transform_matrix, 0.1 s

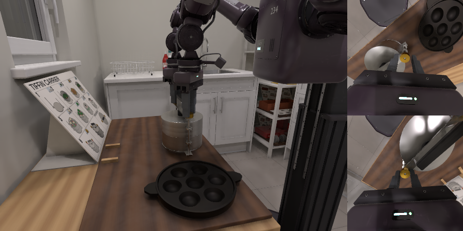R 422 -88 942, 0 0 -100, 51 86 0, 27. L 384 86 945, 0 0 -100, 46 89 0, 35. Base. Camera 428 645 1115, 1 -95 -31, -100 0 -2
right matrix: -0.861 0.509 -0.004 0.422 0.509 0.861 0.001 -0.088 0.004 -0.001 -1.000 0.942; gripper: 0.027
left matrix: -0.888 0.461 -0.001 0.384 0.461 0.888 -0.002 0.086 0.000 -0.002 -1.000 0.945; gripper: 0.035
base: 0.000 0.000 0.000

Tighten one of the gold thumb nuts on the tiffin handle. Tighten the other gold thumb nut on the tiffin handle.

right matrix: -0.859 0.513 -0.004 0.422 0.512 0.859 0.002 -0.087 0.005 0.000 -1.000 0.942; gripper: 0.021
left matrix: -0.886 0.464 -0.001 0.385 0.464 0.886 -0.002 0.086 0.000 -0.002 -1.000 0.945; gripper: 0.021
